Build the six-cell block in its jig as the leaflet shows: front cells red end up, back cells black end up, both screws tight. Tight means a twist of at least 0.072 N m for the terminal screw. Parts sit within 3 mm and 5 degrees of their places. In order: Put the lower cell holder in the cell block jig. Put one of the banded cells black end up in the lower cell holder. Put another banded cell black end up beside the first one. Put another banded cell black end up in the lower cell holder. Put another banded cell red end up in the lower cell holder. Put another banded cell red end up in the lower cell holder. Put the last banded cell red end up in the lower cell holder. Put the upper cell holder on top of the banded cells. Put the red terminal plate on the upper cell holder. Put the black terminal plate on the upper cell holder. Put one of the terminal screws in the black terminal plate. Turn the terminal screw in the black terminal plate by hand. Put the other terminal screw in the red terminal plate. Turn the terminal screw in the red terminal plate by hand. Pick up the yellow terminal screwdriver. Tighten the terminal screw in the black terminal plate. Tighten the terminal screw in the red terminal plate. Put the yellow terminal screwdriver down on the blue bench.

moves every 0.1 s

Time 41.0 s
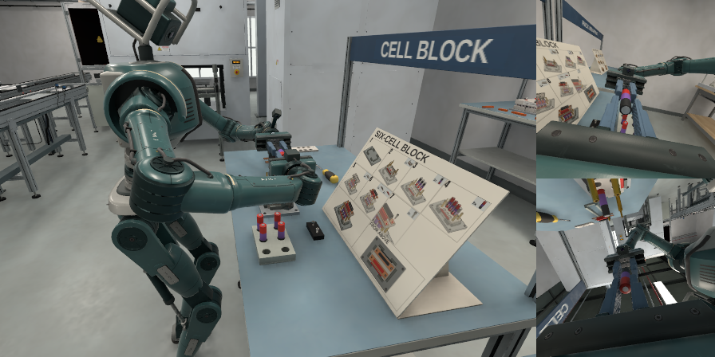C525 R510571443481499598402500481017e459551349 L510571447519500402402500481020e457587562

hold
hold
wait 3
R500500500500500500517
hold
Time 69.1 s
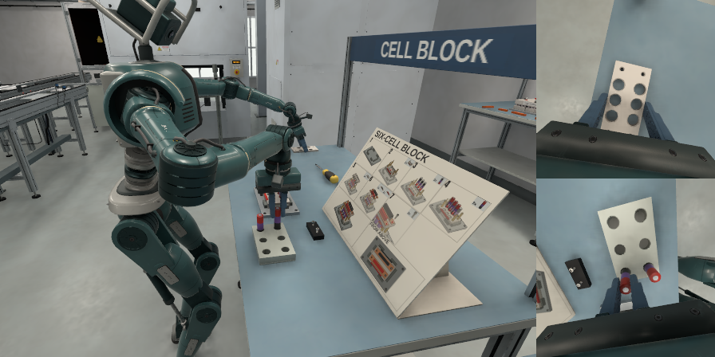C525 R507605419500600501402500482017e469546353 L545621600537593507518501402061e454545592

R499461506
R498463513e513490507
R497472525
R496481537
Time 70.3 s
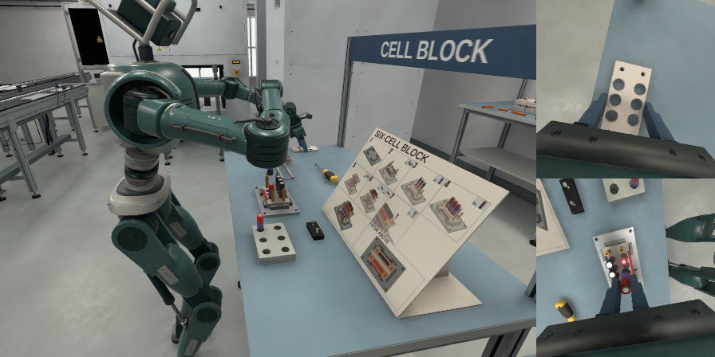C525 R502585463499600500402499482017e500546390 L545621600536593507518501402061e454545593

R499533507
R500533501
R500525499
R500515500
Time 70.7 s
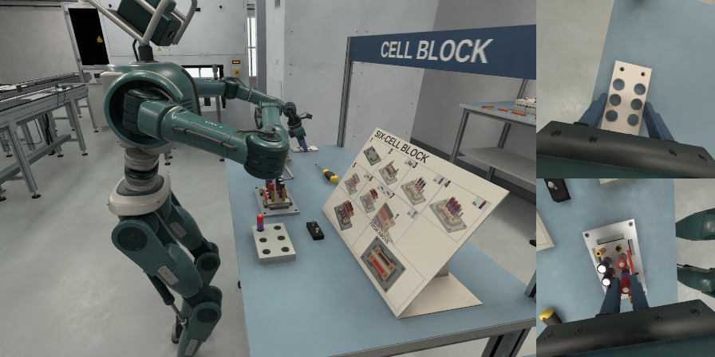C525 R501599465499600500402499482017e499553391 L545621600537593507518501402061e454545593

R500507500
hold
hold
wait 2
R500501500
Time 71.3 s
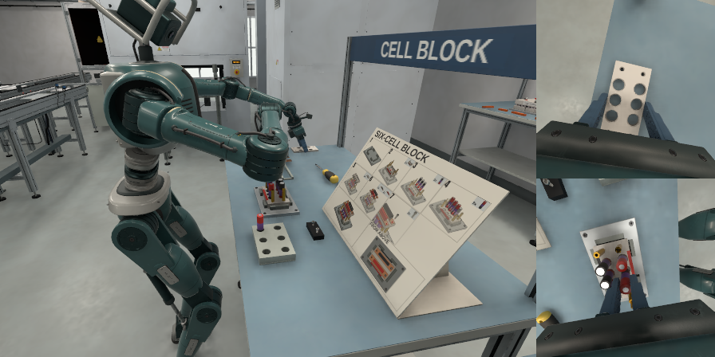C525 R501602465499600501402499482017e499554391 L545621600536593507518501402061e454545593

R500503499
R500506499
R500508499
R500509500
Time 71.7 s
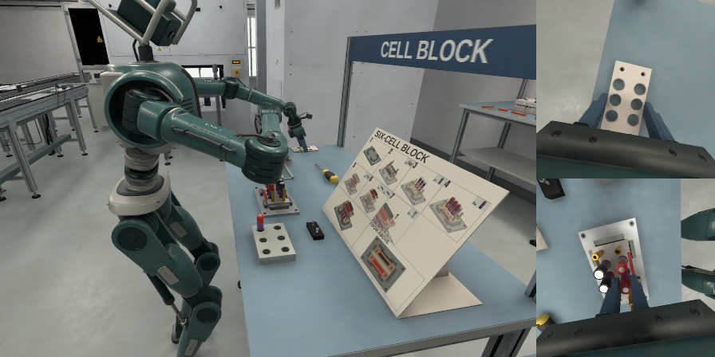C525 R501605465499600501402499482017e498555390 L545621600536593507518501402061e454545593

R500509500
R500508500
R500506500
hold
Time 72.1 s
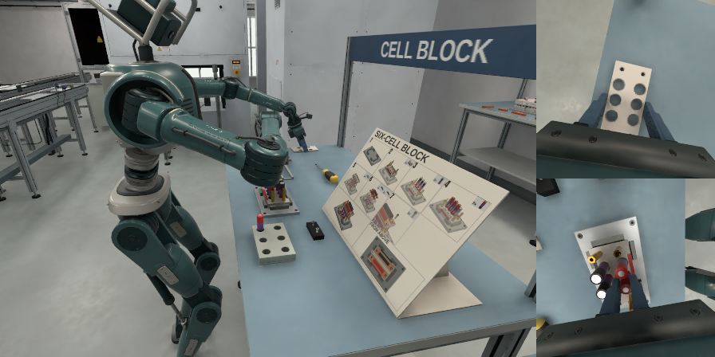C525 R501608465499600501402499482017e498557390 L545621600536593507518501402061e454545593

hold
R500501500500500500514
R500501500500500500510
R500500500
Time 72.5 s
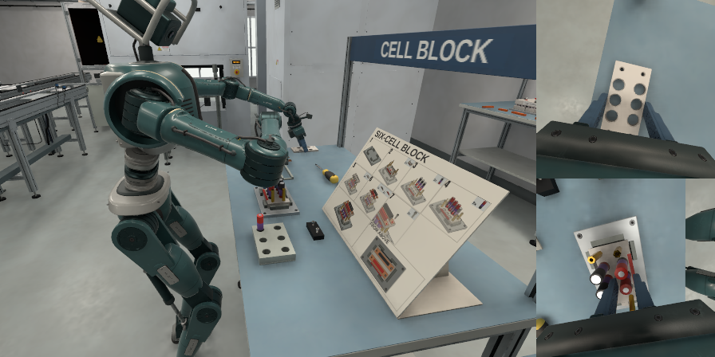C525 R501608465499600501402499482027e498557390 L545621600536593507518501402061e454545593

hold
R500499500
R500495500e502493501
R500490500e502492499
R500481498
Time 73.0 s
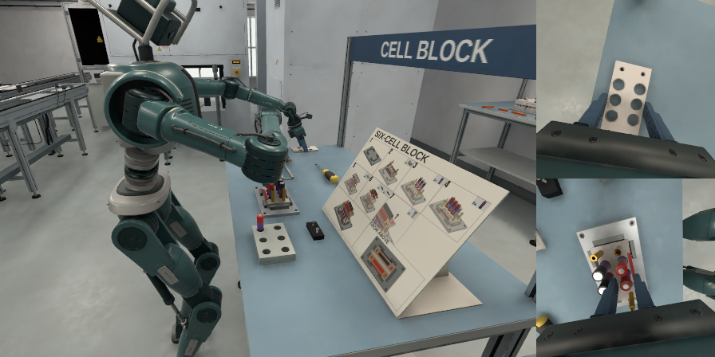C525 R501605465499600501402499482027e498555390 L545621600537593507518501402061e454545593

R499475495500500500507
R498476486
R496482475
R494491462
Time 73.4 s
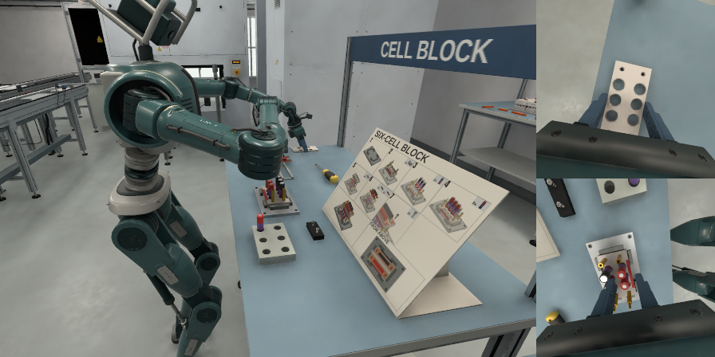C525 R501596459500600501402500482034e496550384 L545621600537593507518501402061e454545593

R493498452
R492502448
R491504448
R492506449
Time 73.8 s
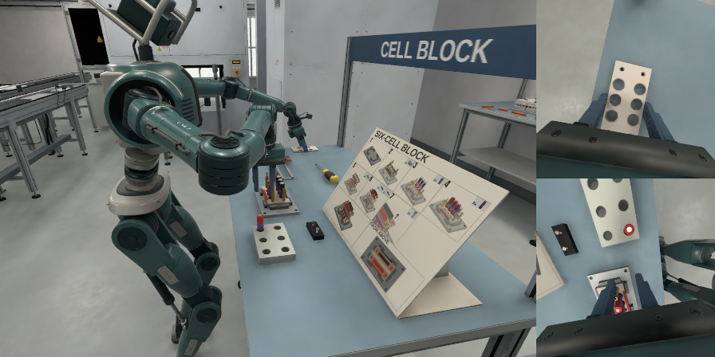C525 R497596437500600501402500482034e482547363 L545621600537593507518501402061e454545593

R493507450
R494506458
R495506468
R497505482
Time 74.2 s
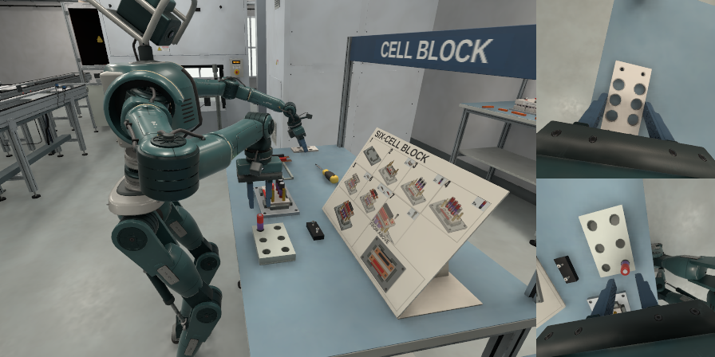C525 R495599418499600501402500482034e463543350 L545621600537593507518501402061e454545593

R499503492
L501500500
hold
hold
hold
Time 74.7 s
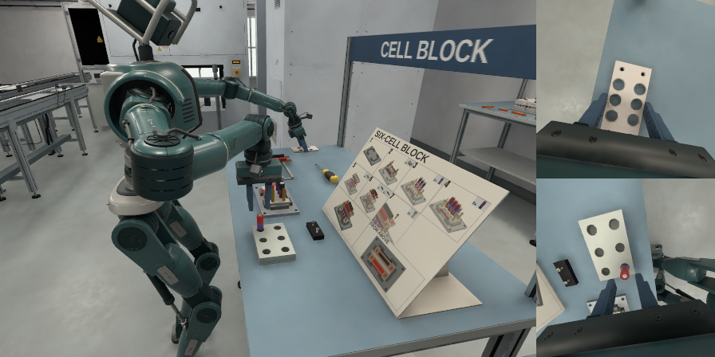C525 R494600417499600501402499482034e461542349 L545621600536593507518501402061e454545592

hold
R501505500
R501511500
R501519500
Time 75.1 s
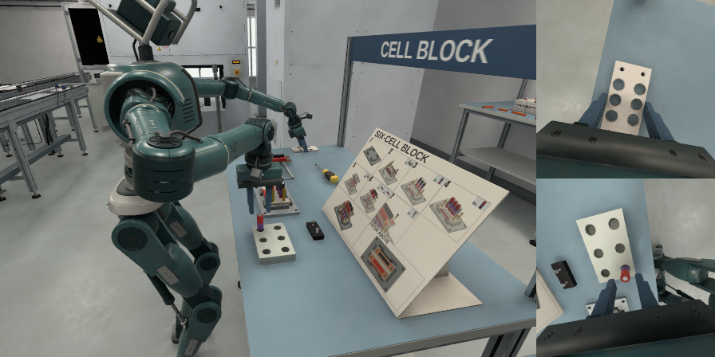C525 R495603417499600501402499482034e462543349 L545621600537593507518501402061e454545592

R501524500
R500520500
R500512500
hold
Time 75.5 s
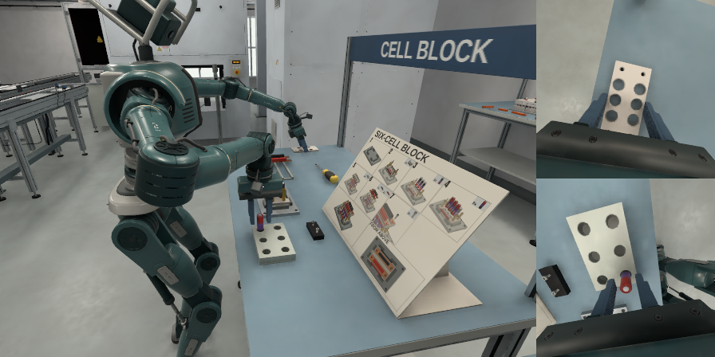C525 R495610417499600501402499482034e462545349 L545621600536593507518501402061e454545592

hold
R500500500500500500466
hold
hold
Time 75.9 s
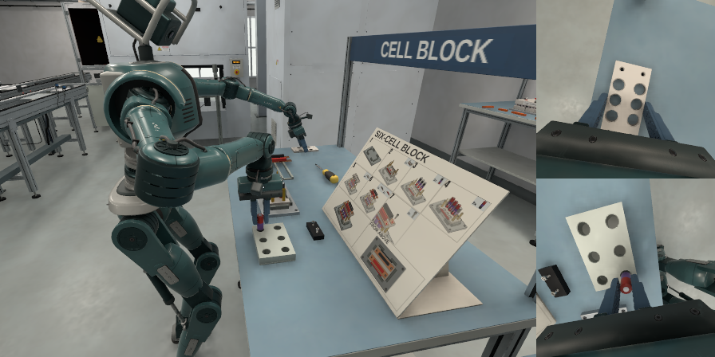C525 R495610417499600501402499482018e462545349 L545621600537593507518501402061e454545592

hold
hold
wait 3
R500495500
R500487500
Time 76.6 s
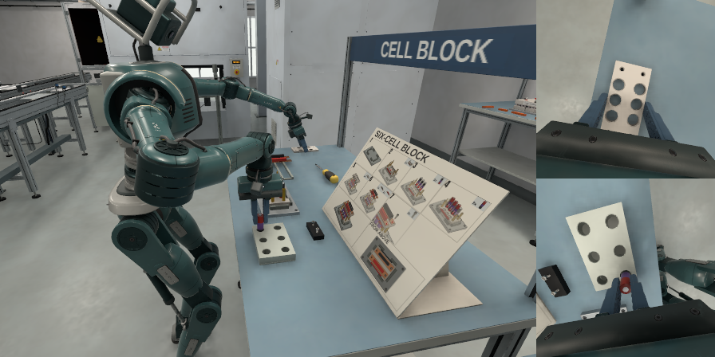C525 R495610417499600501402499482017e462545349 L545621600537593507518501402061e454545592

R500476500
R500466501
R500463505
R501464510e513492506
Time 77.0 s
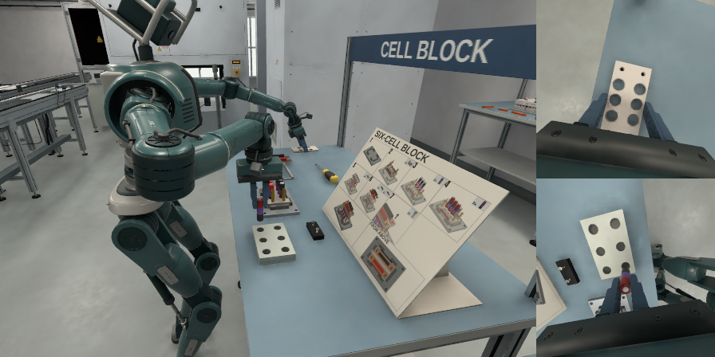C525 R495596418500600501402500482017e462542349 L545621600536593507518501402061e454545592

R503471522
R504480534
R505488543
R506492549
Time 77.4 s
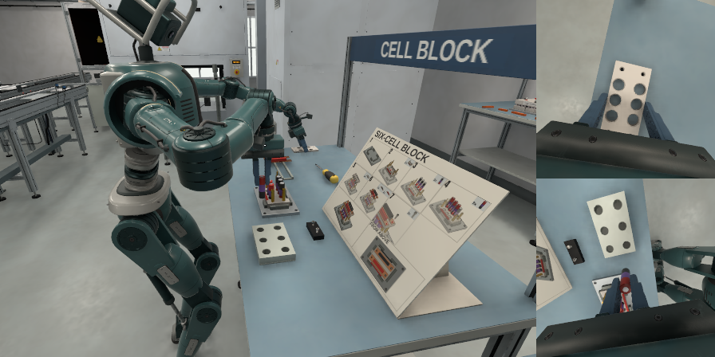C525 R496587428499600500402499482017e477542359 L545621600536593507518501402061e454545592

R507493551
R506493550
R505494550
R505495550
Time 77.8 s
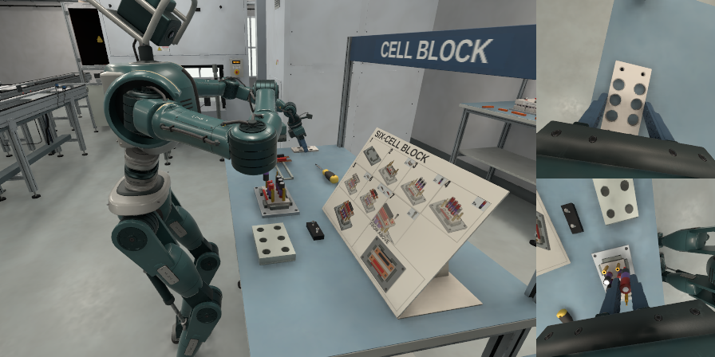C525 R499584453499600500402499482017e495544380 L545621600536593507518501402061e454545592

R504499546
R504506539
R503518526
R502528514e502510510
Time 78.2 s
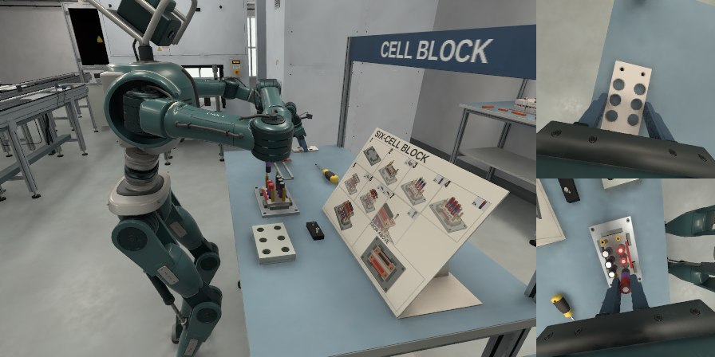C525 R500587470499600500402499482017e502546396 L545621600536593507518501402061e454545592

R501533505
R500532501
R499524500
R500514500
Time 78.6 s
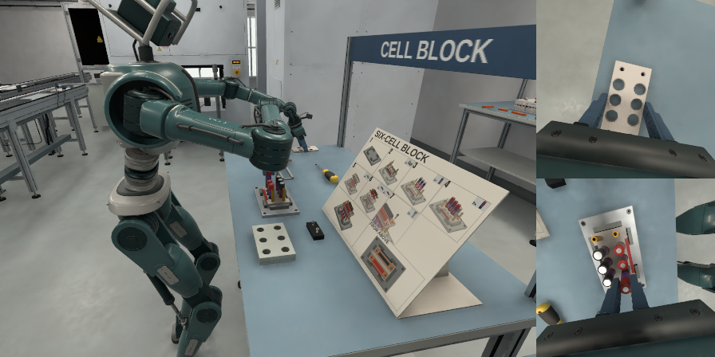C525 R500600471499600501402499482017e501551397 L545621600536593507518501402061e454545592

R500507500
hold
hold
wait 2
R500501500
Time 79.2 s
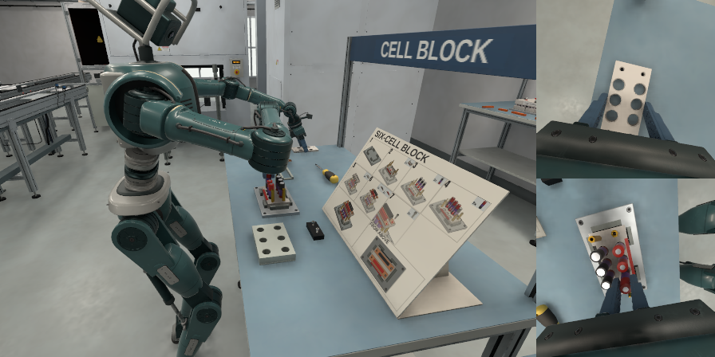C525 R500602472499600501402499482017e501552396 L545621600536593507518501402061e454545592

R500503500
R499506500
R499507501
R499509501
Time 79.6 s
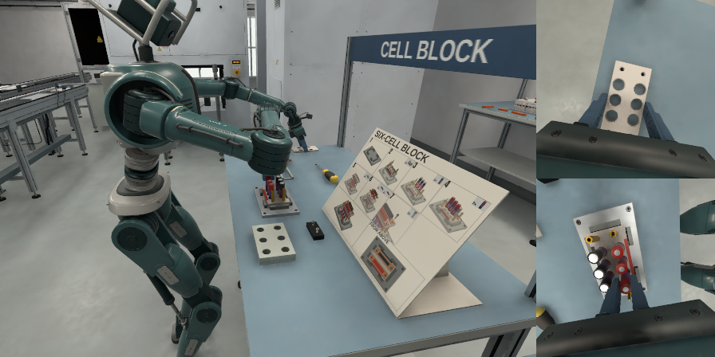C525 R500604472499600501402499482017e501553396 L545621600536593507518501402061e454545592

R500509500
R500508500
R500506500
hold
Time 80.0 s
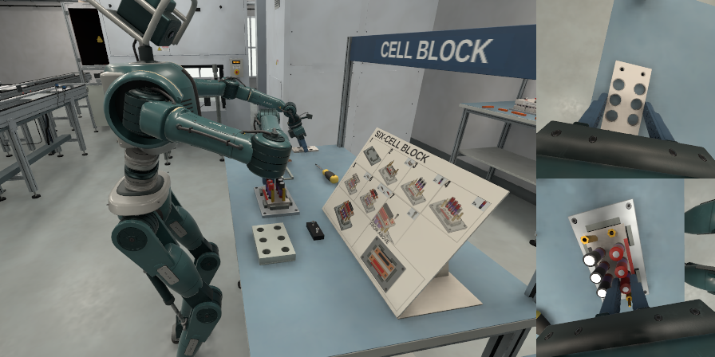C525 R500607472499600501402499482017e500555396 L545621600536593507518501402061e454545592

hold
R500501500500500500515
R500501500500500500510
hold
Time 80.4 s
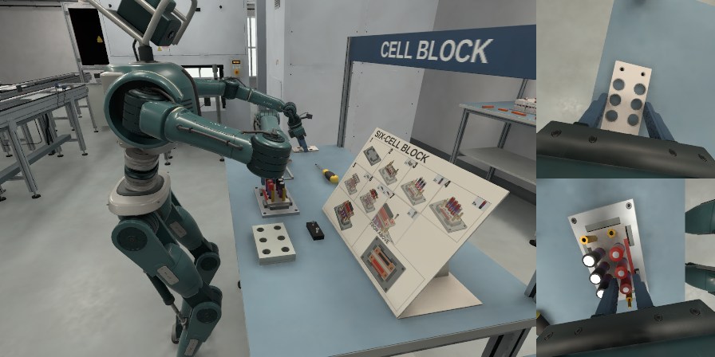C525 R500608472499600501402499482025e500555396 L545621600536593507518501402061e454545592

hold
R500499500 L500499500
R500495500 L500496500
R500490500 L500491500
R501482499500499500500 L499483499500501499500
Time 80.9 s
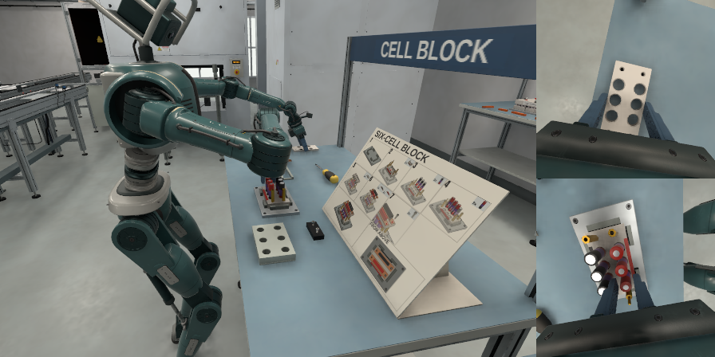C525 R500606472499600501402499482027e501554397 L545620600537593507518501402061e454544593

R502475497500498500495 L499476496500502500500
R507475489500493500500 L496475488500504500500
R513481479500488500500 L493479476500508500500
R520489468500482500500 L490484465500512500500
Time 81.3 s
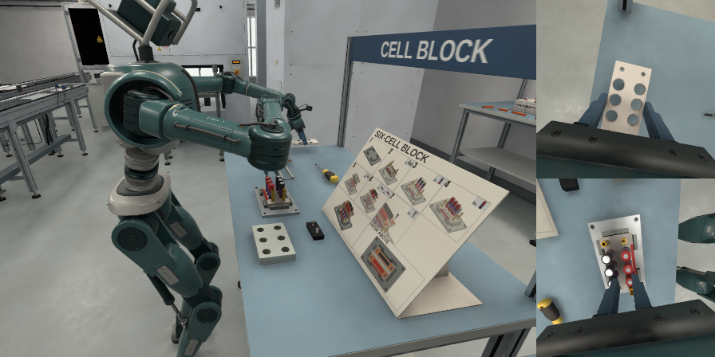C525 R503596467499600501404500472022e500549392 L543610595538593505511501401061e450539596

R525496460500477500500 L488488456500515500500
R528500457500475500500 L485492451500516501500
R528502456500474500500 L485493449499517501500e498493502
R528506456499474500500 L485493449499517500500e500493500
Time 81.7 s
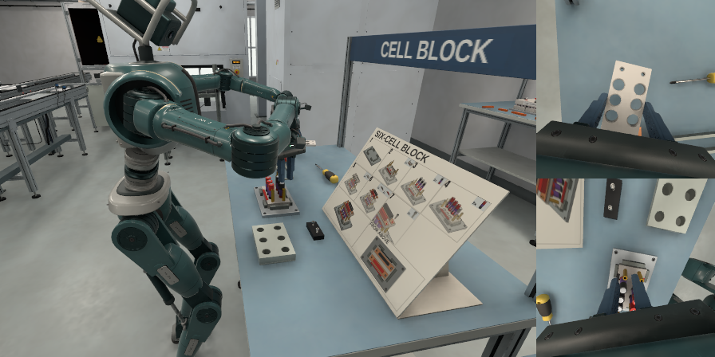C525 R513595451499600501418500443022e493546377 L539606576537593498491501400061e447536598

R528510456499475499500 L485492448500517500500e503493498
R527514457500475499500 L485492449500517500500
R526517458500475500500 L485493449499518500500
R525518461500476500500 L485493449499518500500
